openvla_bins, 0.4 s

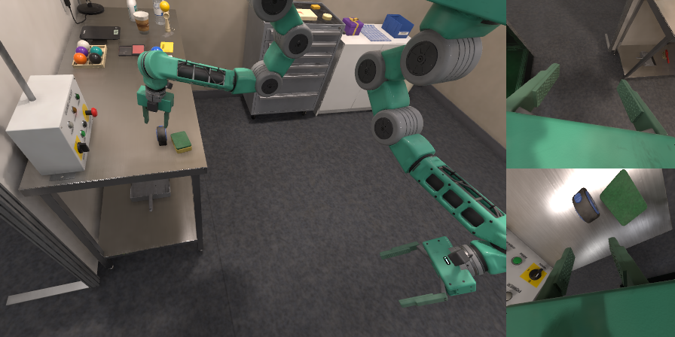R -364 -171 981, -26 61 75, 96 22 16, 60. L 339 260 622, -86 38 33, -2 -68 73, 104. Base. Camera 831, 12 -63 -76

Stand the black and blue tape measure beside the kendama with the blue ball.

130 130 133 179 120 107 147 128 128 128 128 128 128 255 128 128 128
